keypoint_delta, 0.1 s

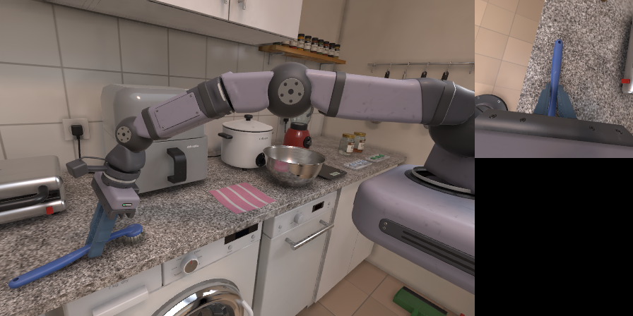R -291 366 426, -35 93 -9, -67 -18 72, 18. Camera 389, 2 31 95, 100 -7 0

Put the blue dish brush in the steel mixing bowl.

R500504500488497513512503487
